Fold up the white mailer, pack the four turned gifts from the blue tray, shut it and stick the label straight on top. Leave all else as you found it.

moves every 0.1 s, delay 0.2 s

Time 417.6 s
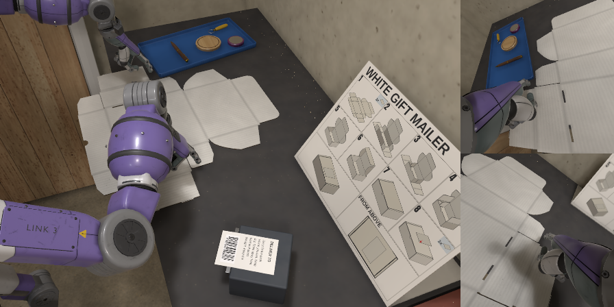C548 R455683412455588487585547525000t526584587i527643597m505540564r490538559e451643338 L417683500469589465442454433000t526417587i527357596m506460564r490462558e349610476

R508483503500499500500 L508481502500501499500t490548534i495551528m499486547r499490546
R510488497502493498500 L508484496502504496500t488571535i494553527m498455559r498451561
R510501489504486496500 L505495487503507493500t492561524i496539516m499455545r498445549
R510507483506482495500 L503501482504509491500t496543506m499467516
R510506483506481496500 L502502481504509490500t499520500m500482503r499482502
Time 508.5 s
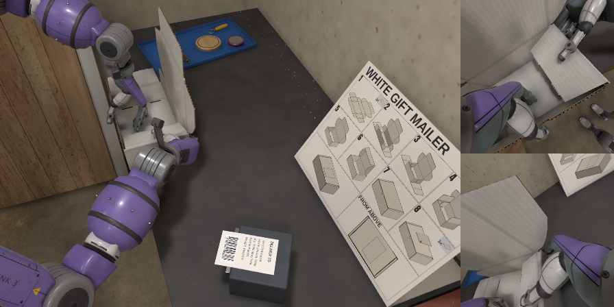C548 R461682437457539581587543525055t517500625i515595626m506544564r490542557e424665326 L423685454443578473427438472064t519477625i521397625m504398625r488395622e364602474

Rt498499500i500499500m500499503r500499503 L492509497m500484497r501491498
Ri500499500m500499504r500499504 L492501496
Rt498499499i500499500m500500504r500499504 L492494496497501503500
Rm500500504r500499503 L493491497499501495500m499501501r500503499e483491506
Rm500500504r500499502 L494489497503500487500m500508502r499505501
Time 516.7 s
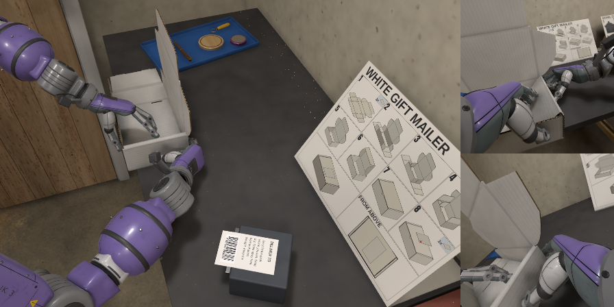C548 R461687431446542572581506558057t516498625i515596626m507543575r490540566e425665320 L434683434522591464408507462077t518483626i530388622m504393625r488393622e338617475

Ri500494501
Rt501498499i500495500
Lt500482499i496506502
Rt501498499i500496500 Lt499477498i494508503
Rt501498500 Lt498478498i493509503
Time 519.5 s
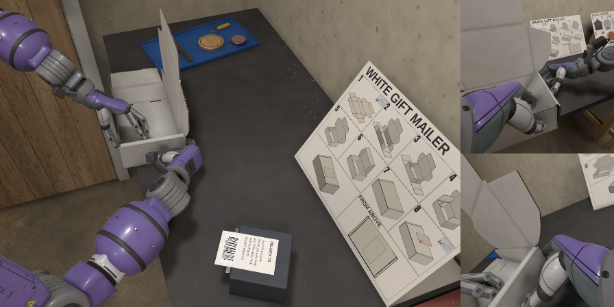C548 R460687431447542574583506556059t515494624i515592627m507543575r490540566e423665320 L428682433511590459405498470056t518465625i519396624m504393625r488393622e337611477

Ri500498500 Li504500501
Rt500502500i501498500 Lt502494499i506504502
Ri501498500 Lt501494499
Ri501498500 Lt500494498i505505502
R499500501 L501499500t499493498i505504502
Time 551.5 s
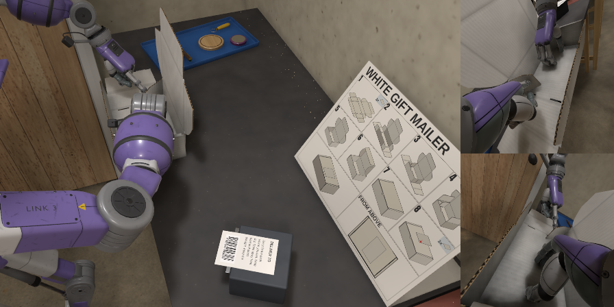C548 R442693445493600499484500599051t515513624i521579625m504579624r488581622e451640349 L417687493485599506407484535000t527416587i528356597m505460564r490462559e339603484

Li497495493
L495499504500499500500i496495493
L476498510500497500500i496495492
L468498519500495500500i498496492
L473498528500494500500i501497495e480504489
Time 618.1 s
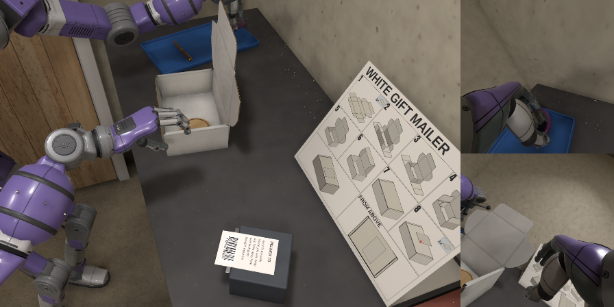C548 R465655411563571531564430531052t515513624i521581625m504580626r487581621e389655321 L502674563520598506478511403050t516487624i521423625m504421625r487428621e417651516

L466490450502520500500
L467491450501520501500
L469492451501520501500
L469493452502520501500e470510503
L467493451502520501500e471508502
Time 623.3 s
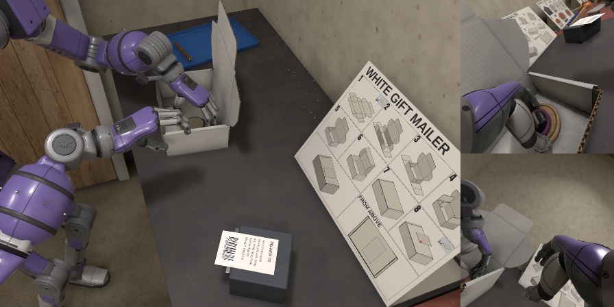C548 R465655411563571530564430531052t515513624i521581625m504580626r487581621e389655321 L472689456497600492405500531065t515493624i521414625m504412625r487413621e397670511

L495459509499498488500
L494475525500496491500
L493490540501494495500
L492498550501492498500e467495523
L491502554501491500500
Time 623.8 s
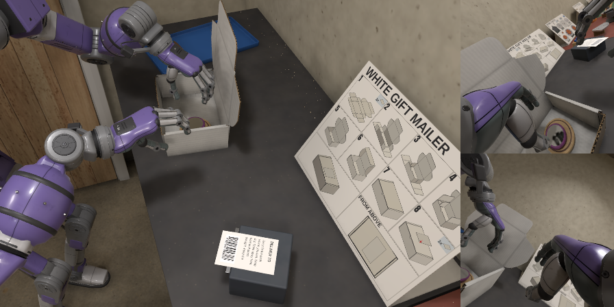C548 R465655410563571531564430531052t515513624i521581625m504580626r487581621e389655321 L471667460511599491405513529064t515493624i521414625m504413625r487413621e399666515

L491503553501491500500
L491504554502490499500
L490505553502488499500
L490506552502486500500
L491506553502484500500
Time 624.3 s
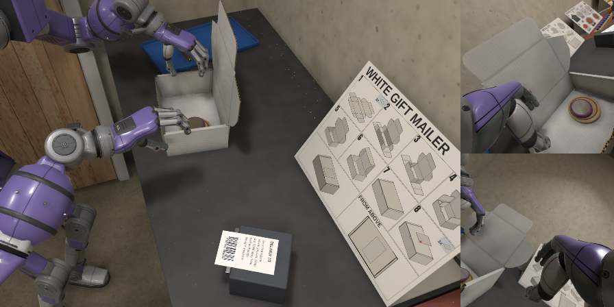C548 R465655411563571531564430531052t515513624i521581625m504580626r487581621e389655321 L467667487515599495402516514064t515493624i521414625m504413625r487413621e381663525

L492507552502484499500
L492507553503483499500
L492507554503483499500
L492507556503483499500
L491508556503483500500
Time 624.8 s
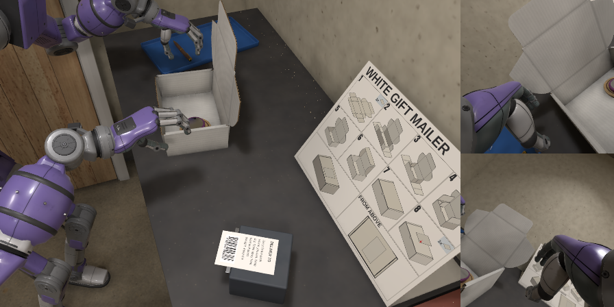C548 R465655411563571531564430531052t515513624i521581625m504580626r487581621e389655321 L463670514517598502402517488064t515493624i521414625m504413625r487413621e368665525

L491509554503483500500
L491508553502483499500
L491507552502483499500
L493505542502486499500
L496503521
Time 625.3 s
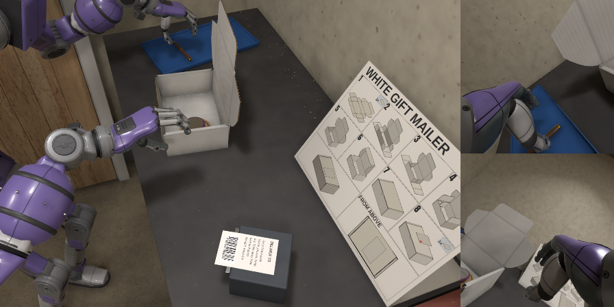C548 R465655411563571531564430531052t515513624i521581625m504580626r487581621e389655321 L458674543517598511410519461064t515493624i521414625m504413625r487413621e362666523

hold
L500499500501500500500
hold
L501500500
hold
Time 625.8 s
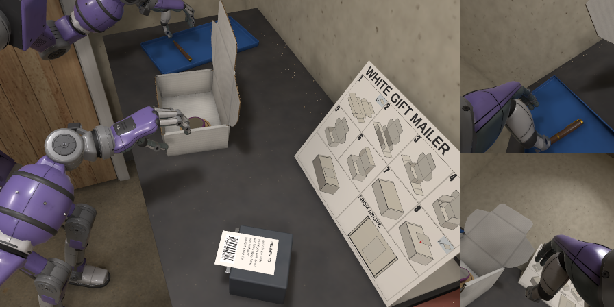C548 R465655411563571530564430531052t515513624i521581625m504580626r487581621e389655321 L456675554516598514416521450064t515493624i521414625m504413625r487413621e362666523

Lt500502501i499497501m500505499r500501500
Lt500508501i498490501m500522490r501516496
Lt500515500i496485499m501536472r501536481
Lt500516498i495485497m502535460r502543458
Lt500512498m503520461r503530454
Lm502507480r502512469
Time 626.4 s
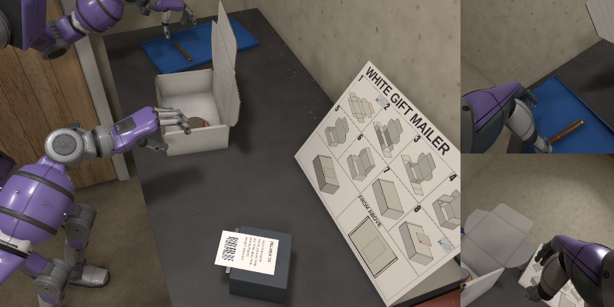C548 R465655411563571530564430531052t515513624i521581625m504580626r487581621e389655321 L457676554516598515416521450066t515504625i518402626m503444606r487440610e362666523

Lm500502493
Li500499500m500501496r500500494
Lr500499495
hold
hold
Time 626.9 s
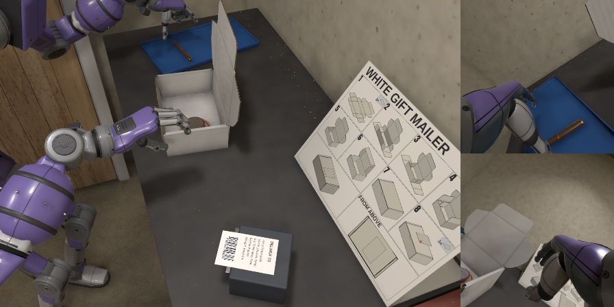C548 R465655411563571530564430531052t515513624i521581625m504580626r487581621e389655321 L457675554516598514416521450072t515512623i515394623m506457576r490461569e362666523

L500502500t500497501i500503501
L500510500497499503500t500489502i500512502
L501519500495499506500t500484501i500517498
L502523500493499507500t500487499i500515496
L502525500493499507500t500491494i500512488
L501525500493499507500t500491489i501512485
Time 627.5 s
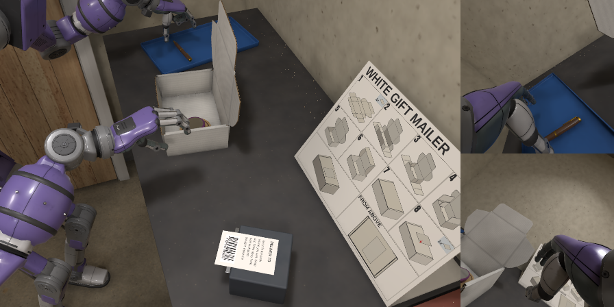C548 R465655411563571530564430531052t515513624i521581625m504580626r487581621e389655321 L457679554512599511416516449056t515503625i515406625m506457574r490460566e363666523

L500525500494499507500t501489484i501511488
L500521500t501490487i501510494
L500517499498500502500t501488492i501509498
L500515499t501490498i501505500
L500514500500500500500t500498499i501503499
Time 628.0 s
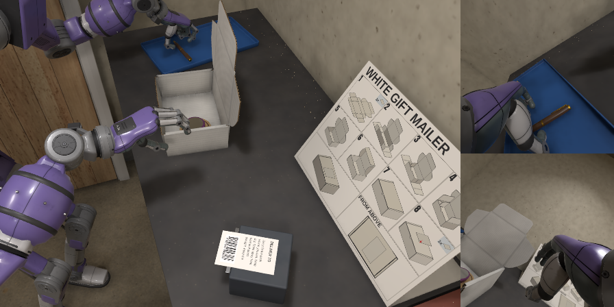C548 R465655411563571530564430531052t515513624i521581625m504580626r487581621e389655321 L457692554500600501415501447029t516485609i516426608m506457574r490460566e366666524

L499510501t500493498i501509497m500500498r500500498
Lt500500499i500501500m500499500r499500500
Lt500499500r500500501
Lt500498500i500501500m500500501r500500501
Lt500499501i500503501
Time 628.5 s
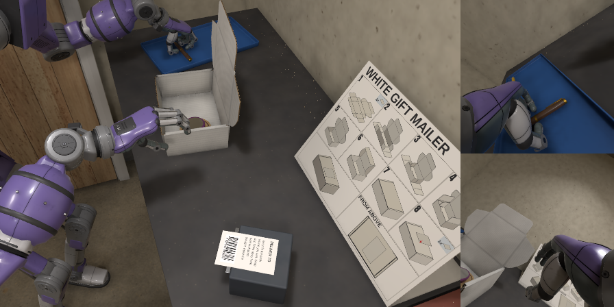C548 R465655411563571530564430531052t515513624i521581625m504580626r487581621e389655321 L456697554500600500415500447013t517474605i518436606m506457573r490460565e366668522

Lt501496501i500504501
Lt501496500i500504501
Lt501495500i501505500
Li500505500
Lt500497500i501505500
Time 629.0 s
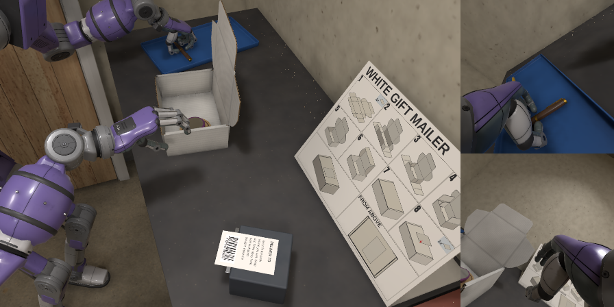C548 R465655411563571530564430531052t515513624i521581625m504580626r487581621e389655321 L456697554500600500415500447010t517472607i518437608m506457574r490460566e366668522

Lt500497500i501505500
Lt500497500i501505500
Lt500500499i500501499
Lt500498498i500503497m500500498r500500498
Lm500500497r500500497
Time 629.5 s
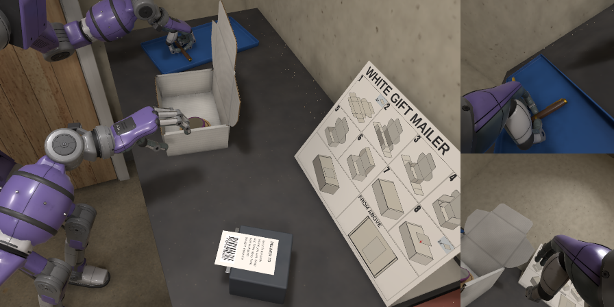C548 R465655411563571530564430531052t515513624i521581625m504580626r487581621e389655321 L456697554500600500415500447002t518468607i519444609m506457574r490460566e366668522

Lt501496498i501504498m500500497r500500497
Lm500500497r500500497
Lt500497499m500500497r500500497
Lm500500497r500500497
Lm500500497r500500497
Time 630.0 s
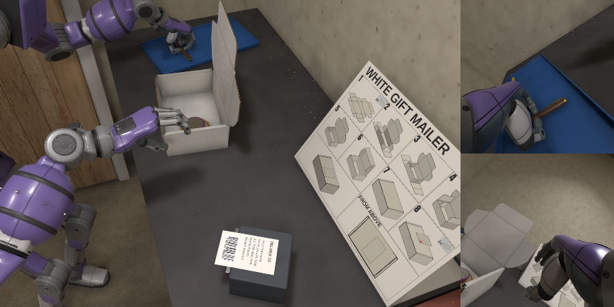C548 R465655411563571530564430531052t515513624i521581625m504580626r487581621e389655321 L456697554500600500415500447001t518466606i519444608m507457571r490460563e366668522

hold
Lm500500497r500499498
hold
hold
L501496500m500499499r500499499
L501492500
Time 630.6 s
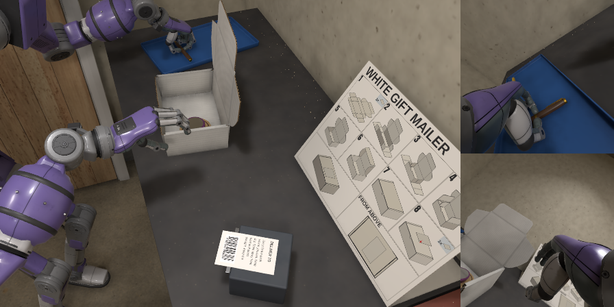C548 R465655411563571530564430531052t515513624i521581625m504580626r487581621e389655321 L456697554500600500415500447001t518466606i519444608m507457565r490459558e366668522

L501490500
L500489499
L500485499
L500481500
L500486500
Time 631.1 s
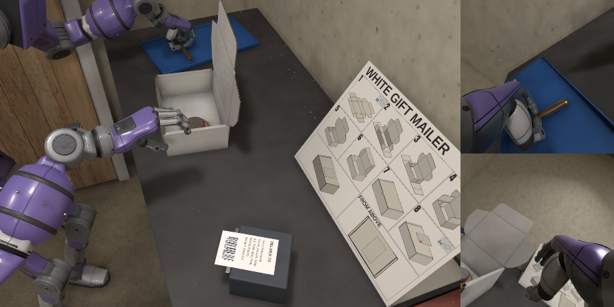C548 R465655411563571530564430531052t515513624i521581625m504580626r487581621e389655321 L457694553500600500415500447001t518466606i519444608m507456564r490458557e366667523

L500494500
hold
hold
L500484499505500495500
L500469496509502490500
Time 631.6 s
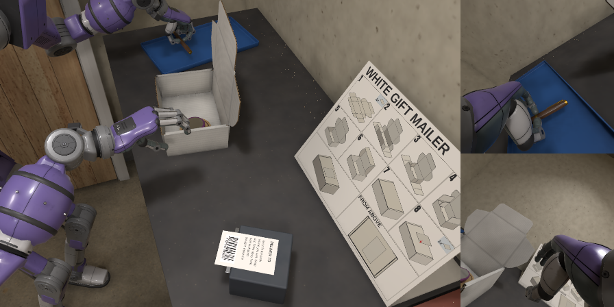C548 R465655411563571530564430531052t515513624i521581625m504580626r487581621e389655321 L457688553500600500415500447001t518466606i519444608m507456564r490458557e367665525

L501469483508508491500
L504482470504514496500
L507488463502518499500
L508488462502519500500
L506487464502519500500
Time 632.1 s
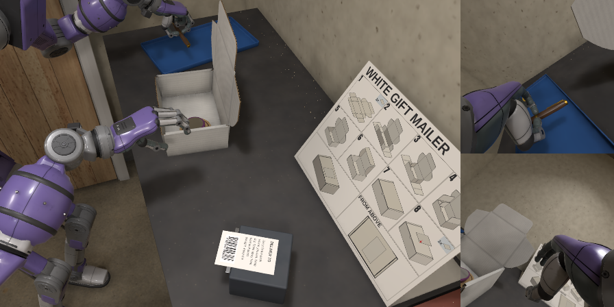C548 R465654411563571530564430531052t515513624i521581625m504580626r487581621e389655321 L458678547511599509411514456001t518466606i519444608m507456564r490458557e364666524

L505488464502519500500
L506488464501519500500
L507488463501519500500
L507487462502519500500
L506489462502519499500
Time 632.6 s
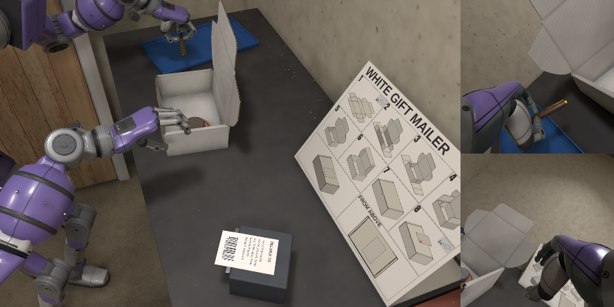C548 R465655411563571530564430531052t515513624i521581625m504580626r487581621e389655321 L461672528514599509402515488001t518466606i519444608m507456564r490458557e365663527

L506494463501519499500e511496503
L506499463501519500500e511497503
L506501463501518500500
L506501464501518499500
L506502464502519499500
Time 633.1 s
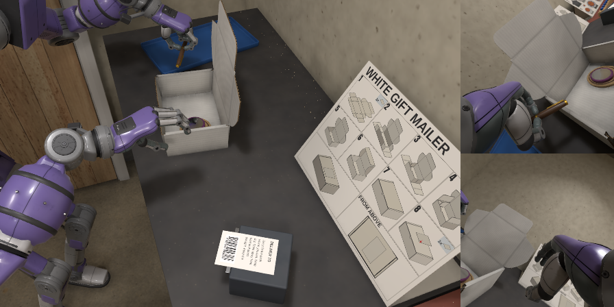C548 R465655411563571530564430531052t515513624i521581625m504580626r487581621e389655321 L464668509517598507404515522001t518466606i519444608m507456564r490458557e370659530

L506503463502519499500
L506503463501518500500
L507503463501518500500
L508503463502519499500
L507502467501518499500e523497497
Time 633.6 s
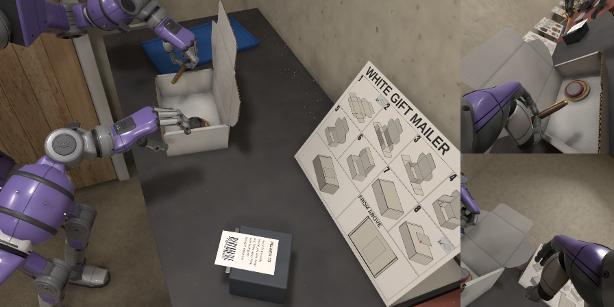C548 R465655411563571530564430531052t515513624i521581625m504580626r487581621e390655321 L467669490520598505416515553001t518466606i519444608m507456564r490458557e378655532

L505501478500512500500
hold
hold
hold
L501514500500500503500
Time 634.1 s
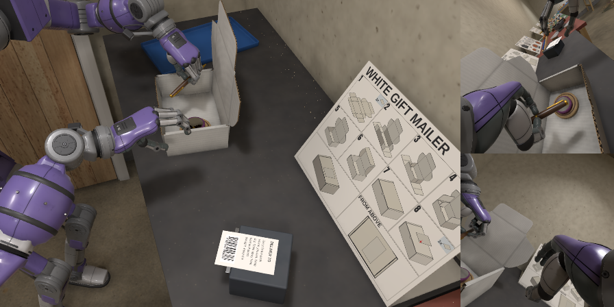C548 R465655411563571530564430531052t515513624i521581625m504580626r487581621e390656321 L470670476521598502431513571001t518466606i519444608m507456564r490458557e387653532

L502528500499500507500
L503537500499500510500
L502537500499500510500
L502535500499500510500
L502533501499500509500
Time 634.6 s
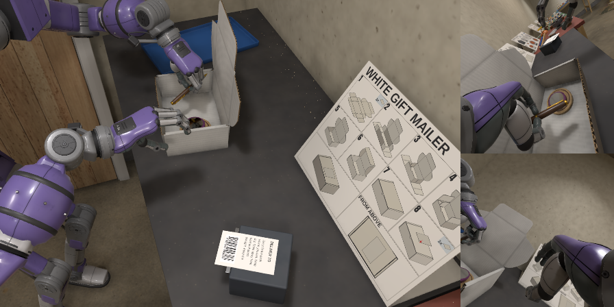C548 R465655411563571530564430531052t515513624i521581625m504580626r487581621e390656321 L470679476513599501430508571001t518466606i519444608m507456564r490458557e388655530

L501527501500500506500
L500518500
L500513500
L500512500
L500508500
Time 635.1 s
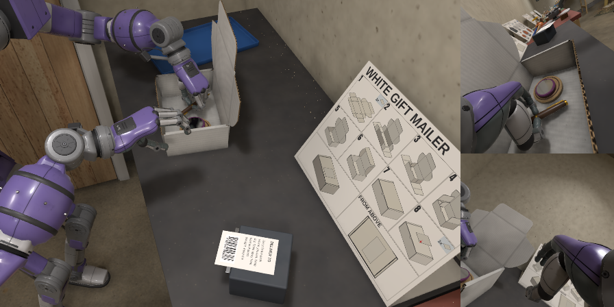C548 R465655411563571530564430531052t515513624i521581625m504580626r487581621e390656321 L470694477500600500430500571001t518466606i519444608m507456564r490458557e390659527

L500503500
hold
hold
Lt500499499i500502499
Lt499500500i500501500
Lt500501500i500499500
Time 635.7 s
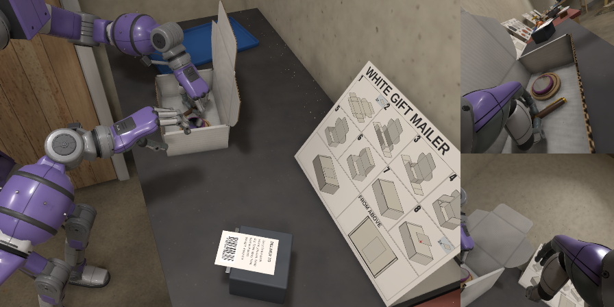C548 R465655411563571530564430531052t515513624i521581625m504580626r487581621e390656321 L470697477501600500430500571001t518466606i519444608m507456564r490458557e389660526

Lt500502500i500498500
Lt500503501i500497500
Lt500504500i500497500
Lt500507501i499492500m500501504r500501503
Lt500504500m500500506r500501505
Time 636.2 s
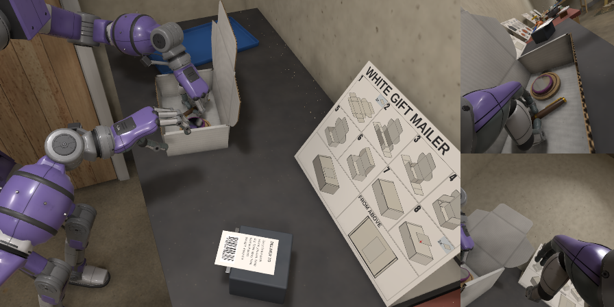C548 R465655411563571530564430531052t515513624i521581625m504580626r487581621e390656321 L470697477500600500430500571005t518468606i519442608m507456564r490458557e389660526

Lt500501500m500500506r500502506
Li499498500m500500506r500501505
Lr500500504
hold
L500488500
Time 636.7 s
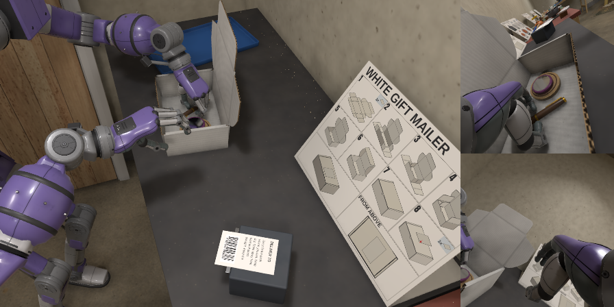C548 R465655411563571530564430531052t515513624i521581625m504580626r487581621e390656321 L470697477501600500430500571012t518472606i518434608m507456572r490460564e389660526

L499467500m500500501r500500501
L499449499
L499445498e516483506
L500447502e516483505
L499453508
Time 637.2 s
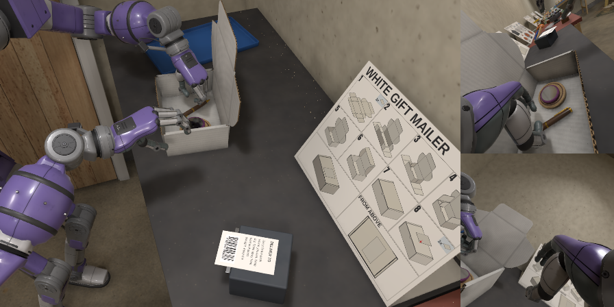C548 R465654411563571530564430531052t515513624i521581625m504580626r487581621e390656321 L470683476501600500430500571012t518472606i517434608m507457574r490460566e391656529

L497466522501500500500
L495484539502500499500
L494498552502499498500e474493513
L494503556502499498500e473500508
L493504557502500498500e476502505
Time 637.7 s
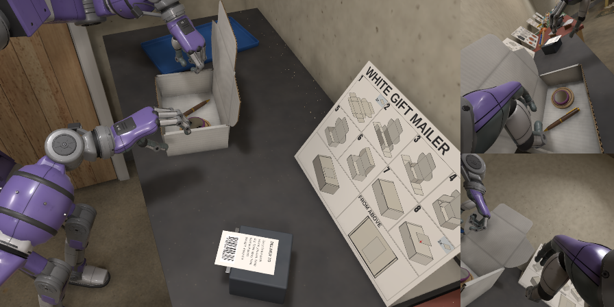C548 R465655411563571531564430531052t515513624i521581625m504580626r487581621e389655321 L469666488502600502430500571012t518472606i517434608m507457574r490460566e393647534

L493503556503500498500e480503503
L496504555504500498500
L503504555504499498500
L511506554504499497500
L516506553504500497500
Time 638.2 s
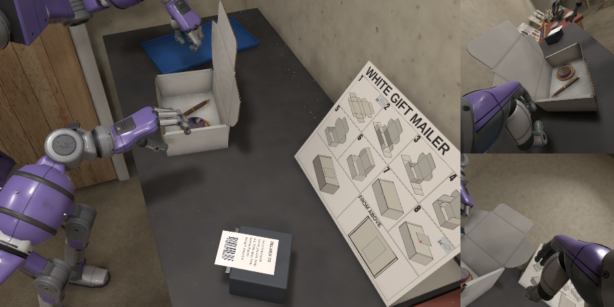C548 R465655411563571531564430531052t515513624i521581625m504580626r487581621e389655321 L467667516507600506429501571012t518472606i517434608m507457574r490460566e382648536

L518507552504500497500
L518507552505500497500
L514506542504499497500
L507502521
L502501506
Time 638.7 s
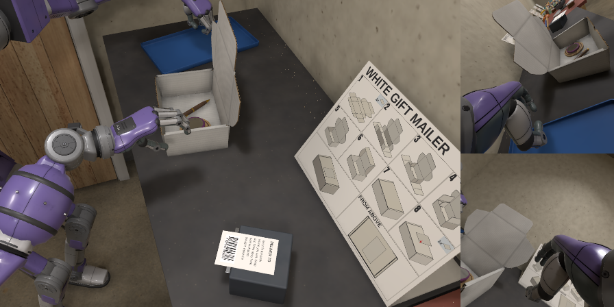C548 R465655411563571530564430531052t515513624i521581625m504580626r487581621e389655321 L475670543512599512429500570012t518472606i517434608m507457574r490460566e386642538

hold
hold
L500500499
R501500499 L500500498 B499502499
R501500498 L499500498 B498504497
R502500498500499500500 L498501498 B498506496
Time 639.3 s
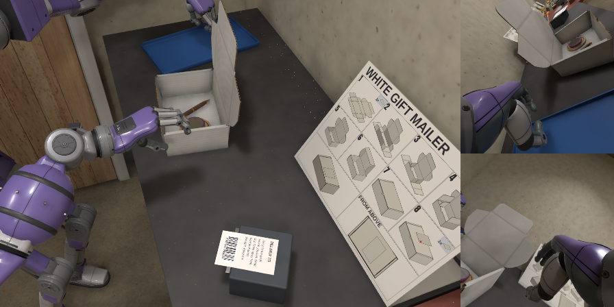C548 R465655411563571530564430531052t515513624i521581625m504580626r487581621e390655321 L476671546513598513428500570012t518472606i517434608m507457574r490460566e387640539

R502500497 L497501498500499500500 B497507495
R504500495500499500500 L497501496 B496509494
R504500495500498500500 L497500495500498500500 B496510492
R504500495 L496499495500498500500 B495512491
R504500494500498500500 L496500495500498500500 B495513491
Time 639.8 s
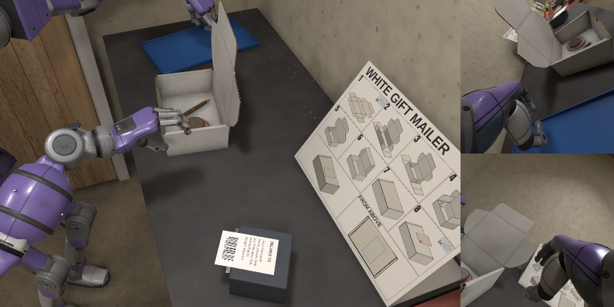C548 R465655410563571530564430531052t515513624i521581625m504580626r487581621e387654322 L476671546513598513429500570012t518472606i517434608m507457574r490460566e387642541

R504500494500498500500 L496500495500498500500 B494514490
R505500493500498500500 L495501494500498500500 B494515489
R505500493500498500500 L495500494500498500500 B494515489
R505500492500498500500 L495500493500498500500 B494516489
R505500493500498500500 L495500493500498500500 B493516489
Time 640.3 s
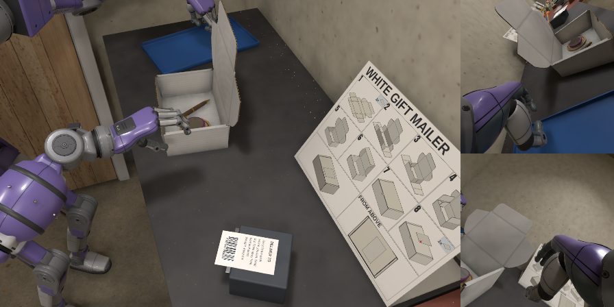C548 R465655410563571530564430531052t515513624i521581625m504580626r487581621e380651325 L476671546513598513429500570012t518472606i517434608m507457574r490460566e387644546

R506500493500498500500 L495501493500498500500 B493516489
R505500493500498500500 L495500494500498500500 B493515489
R505500493500498500500 L496499494500498500500 B494514490
R505500493500498500500 L496500494 B495514490
R504500493500498500500 L496500494500498500500 B495513491
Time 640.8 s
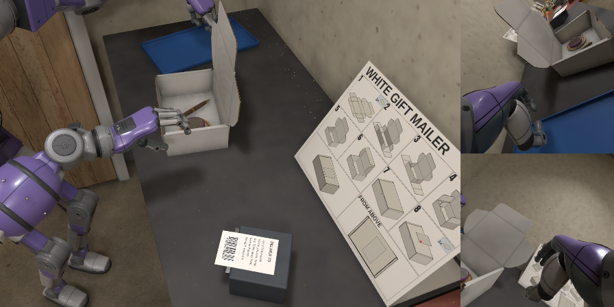C548 R465654410564571530564430531052t515513624i521581625m504580626r487581621e373648329 L476671546513598513429500570012t518472606i517434608m507457574r490460566e386647552

R504500495 L496500496 B495512492
R503500495500499500500 L496500496500499500500 B496510493
R503500495 L497500496500499500500 B496509494
R503500496500499500500 L498501497 B497506495
L499500498 B498505496
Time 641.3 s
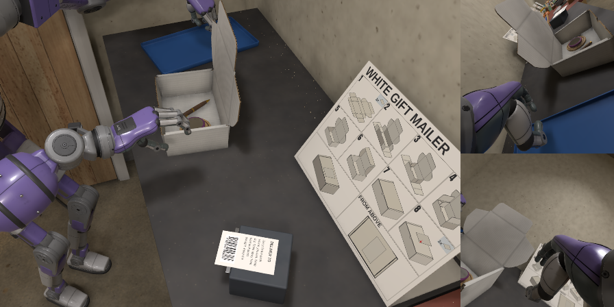C548 R465654410564571530564430531052t515513624i521581625m504580626r487581621e368645333 L477671546513598513429500570012t518472606i517434608m507457574r490460566e387648557

R500500498 L499499498
L500500499
hold
hold
hold
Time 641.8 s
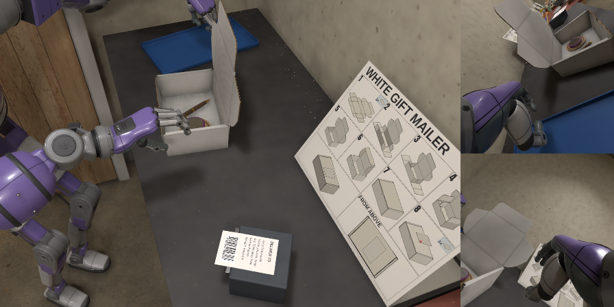C548 R465655410564571530564430530052t515513624i521581625m504580626r487581621e367644335 L477671546513598513429500571012t518472606i517434608m507457574r490460566e387649559

hold
R500499500 L500499500
Re502502498 Le501502501
R500499500e504504497 Le503506502
Re505507496 Le504509503
Re505507496 Le504509503
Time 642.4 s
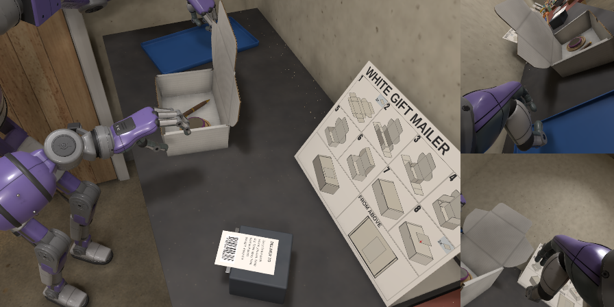C548 R465654410564571530564430530052t515513624i521581625m504580626r487581621e367645334 L477671546513598513429500571012t518472606i517434608m507457574r490460566e387649559

Re505507496 Le504508503
R500500499e504506497 L500500500e504507502
R500501500e503505498 L500501500e503506502
hold
L500500500
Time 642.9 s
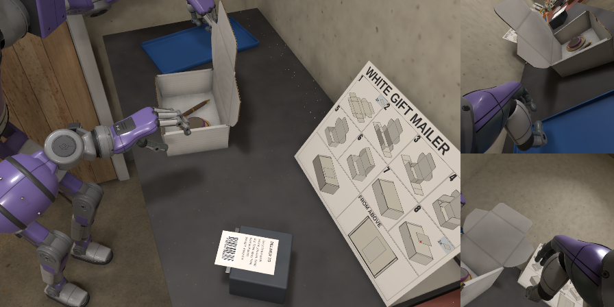C548 R465654410564571530564430530052t515513624i521581625m504580626r487581621e369648333 L477671545513598513429500571012t518472606i517434608m507457574r490460566e389654560

hold
hold
hold
R500500500 L507504523501500499500
L513506545503500497500
L516507557504499496500
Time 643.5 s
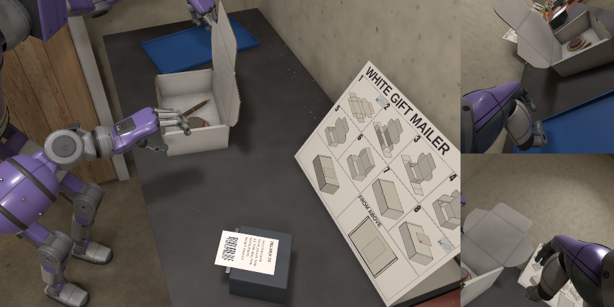C548 R465655410564571530564430530052t515513624i521581625m504580626r487581621e370649332 L477671546513598513429500571012t518472606i517434608m507457574r490460566e390654561

L516506557504499496500
L516506556504499497500
L517505554504500497500
L516505549504500496500
L515504544504499496500
